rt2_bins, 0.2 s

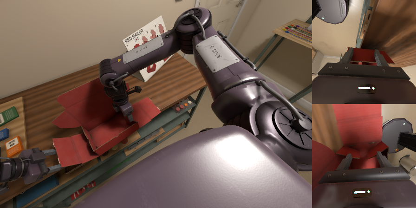R 470 -94 946, 0 -1 -100, -100 -4 0, 77. L 429 238 945, 11 -54 -84, 99 17 3, 65. Base. Head -34 56. Camera 111 -37 1520, 47 -32 -83, -56 -83 0

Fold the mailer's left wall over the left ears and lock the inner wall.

0 128 128 128 128 128 128 75 129 108 141 137 98 91 83 128 128 128 128 128
